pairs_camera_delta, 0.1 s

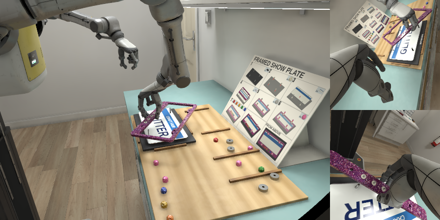R -56 22 1011, 8 92 39, -92 -8 38, 24, tips 15 27 134, 26 67 136, 6 68 135, -11 47 60. L -175 -204 1255, 6 92 39, -84 -16 52, 18, tips 16 -27 122, 17 -75 124, 7 -47 80, -11 -43 72. Base. Camera 500, -7 -92 -39

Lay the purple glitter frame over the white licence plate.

R: position x=-9 y=-2 z=+6 rotation rx=-1.0 ry=-7.9 rz=-3.7 grip=-15 thumb thumb_x=+2 thumb_y=+33 thumb_z=-12 index index_x=-3 index_y=-17 index_z=-6 middle middle_x=+0 middle_y=-13 middle_z=-6 ring ring_x=+0 ring_y=-1 ring_z=+0 | L: position x=+0 y=+0 z=+0 grip=-1 thumb thumb_x=+0 thumb_y=+0 thumb_z=+0 index index_x=-1 index_y=+0 index_z=+0 middle middle_x=+0 middle_y=+0 middle_z=+1 ring ring_x=+0 ring_y=+0 ring_z=+0
